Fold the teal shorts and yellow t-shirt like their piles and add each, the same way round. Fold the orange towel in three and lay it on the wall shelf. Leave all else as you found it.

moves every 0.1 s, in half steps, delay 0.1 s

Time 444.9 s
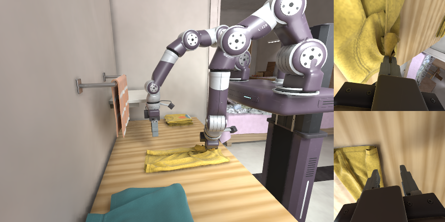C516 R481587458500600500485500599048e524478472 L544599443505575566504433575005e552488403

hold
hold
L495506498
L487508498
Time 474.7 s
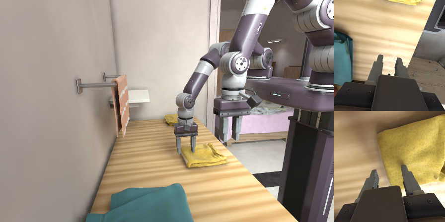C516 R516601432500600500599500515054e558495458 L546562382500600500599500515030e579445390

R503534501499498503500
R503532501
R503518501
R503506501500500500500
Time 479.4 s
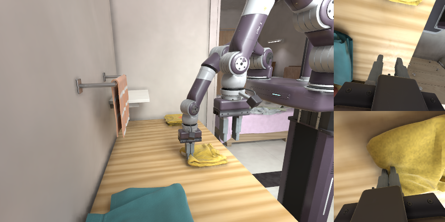C516 R521605433499600500599501515006e560495458 L546562382500600500599500515030e579445390

R507462501
R507462501
R508464503
R508464503
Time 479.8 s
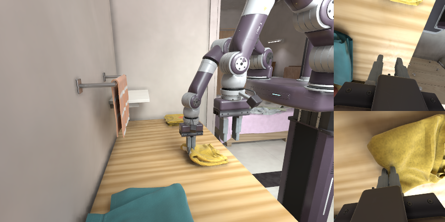C516 R522597433499600500599501515006e562487458 L546562382500600500599500515030e579445390

R510464502
R515466503
R518468504
R519468501
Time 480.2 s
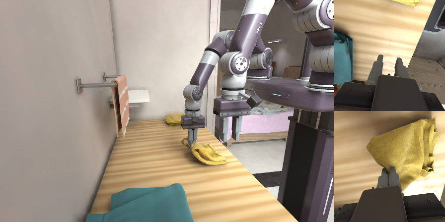C516 R525589434499600500599501515006e564479459 L546562382500600500599500515030e579445390

R519466501
R518468504
R518468504
R520468503
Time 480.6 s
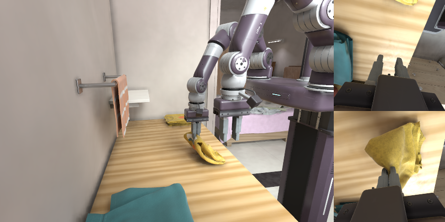C516 R529582434499600500599501515006e567472460 L546562382500600500599500515030e579445390

R520470503
R522474504
R524474503
R524474503
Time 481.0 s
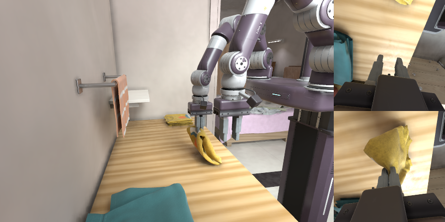C516 R533575435499600500599501515006e571465462 L546562382500600500599500515030e579445390

R524474503
R522474504
R523474506
R523474506
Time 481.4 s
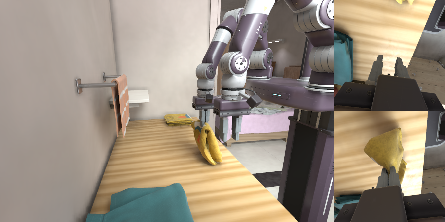C516 R538568436499600500599501515006e576459463 L546562382500600500599500515030e579445390

R520472503
R517468502
R517468502
R515468503
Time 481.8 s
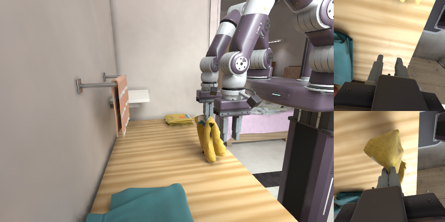C516 R542561436499600500599501515006e580453465 L546562382500600500599500515030e579445390

R514468502
R514470502
R515468503
R515470503
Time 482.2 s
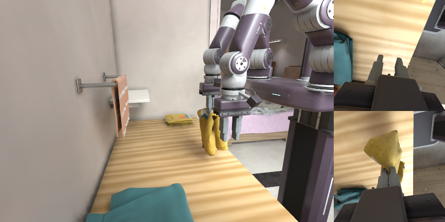C516 R545554437499600500599501515006e585448468 L546562382500600500599500515030e579445390

R510482502
hold
hold
hold
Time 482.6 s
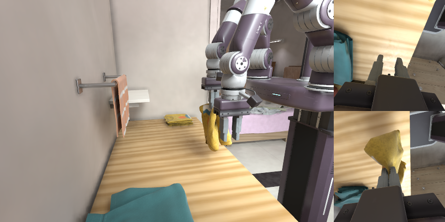C516 R547550437499600500599501515006e586446468 L546562382500600500599500515030e579445390

hold
hold
hold
R503504501
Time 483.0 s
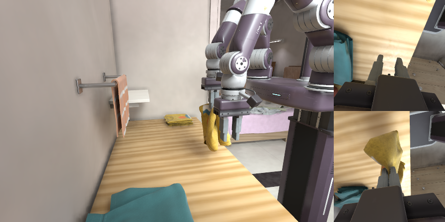C516 R546551437500600500599500515006e586446468 L546562382500600500599500515030e579445390

hold
hold
hold
hold
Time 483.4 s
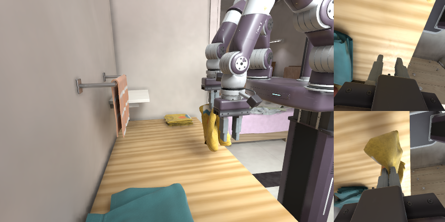C516 R547551437500600500599500515006e586446468 L546562382500600500599500515030e579445390

hold
hold
hold
hold
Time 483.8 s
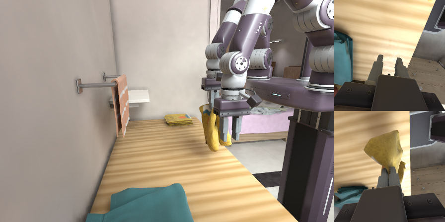C516 R547551437500600500599500515006e586446468 L546562382500600500599500515030e579445390

hold
hold
hold
hold
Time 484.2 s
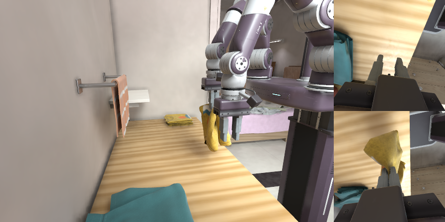C516 R547551437500600500599500515006e586446468 L546562382500600500599500515030e579445390

hold
hold
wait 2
B499495500
B497485500
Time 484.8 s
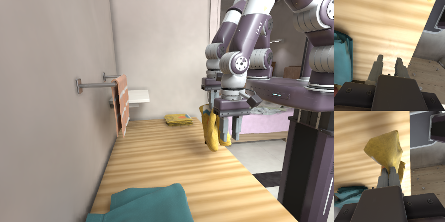C516 R547551438500600500599500515006e586446469 L546562383500600501599500515030e579445391

B495473500
B493462500
B491453499
B490446499
